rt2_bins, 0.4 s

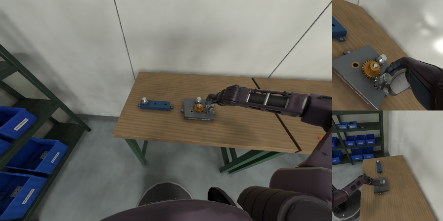R 495 -305 83, 1 0 -100, 99 -12 1, 19, tips 13 24 104, 20 56 105, 4 54 104, -8 36 47, -18 35 43. Base. Head -8 51. Camera 126 -14 551, 62 -8 -78, -14 -99 0

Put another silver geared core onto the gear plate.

0 128 128 125 128 128 128 244 128 128 128 128 128 128 128 128 128 128 128 128 128 128 128 128 128 128 128 128
